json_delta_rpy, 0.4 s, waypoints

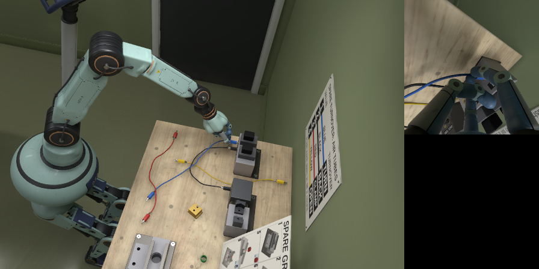R 561 104 46, 55 -4 -84, 83 -6 55, 15, tips 0 28 102, 8 2 145, -9 3 145. Camera 453 -812 1137, 1 65 -76, 99 10 10

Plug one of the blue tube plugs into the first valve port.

{"arm": {"position": {"x": -0.8, "y": 0.3, "z": -0.8}, "rotation": {"roll": 0.0, "pitch": 0.1, "yaw": 0.0}, "grip": 0.11, "thumb": {"thumb_x": 0.0, "thumb_y": -0.8, "thumb_z": -1.7}, "index": {"index_x": -20.2, "index_y": -1.0, "index_z": -12.1}, "middle": {"middle_x": 15.7, "middle_y": -4.3, "middle_z": -8.9}}}
